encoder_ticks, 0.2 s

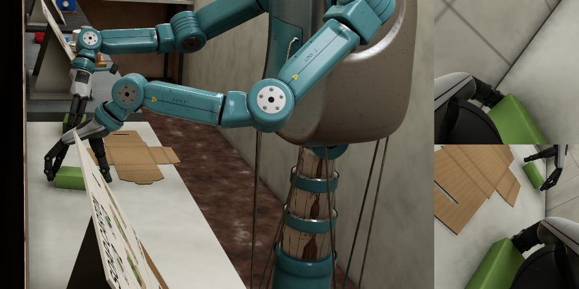R joints 55 23 -34 46 75 -70 -88, 599 -242 22, 20 -3 -98, 16 99 0, 96, tips 15 -12 123, 21 106 124, 4 106 125. L joints 46 15 -33 65 28 -60 5, 622 166 23, 0 0 -100, -95 30 1, 96, tips 15 12 123, 21 -106 124, 4 -106 125. Torso joints 369. Camera 749 1558 549, -28 -91 -30, -96 27 8
2669,2315,1665,2566,2905,1257,1051,96,15,-12,123,21,106,124,4,106,125,2571,2215,1676,2791,2372,1370,2101,96,15,12,123,21,-106,124,4,-106,125,369

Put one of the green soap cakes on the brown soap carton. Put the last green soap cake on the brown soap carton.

2669,2315,1664,2566,2904,1257,1051,94,15,-4,124,21,106,124,4,98,125,2571,2215,1676,2791,2372,1370,2102,94,15,4,124,21,-106,124,4,-98,125,369
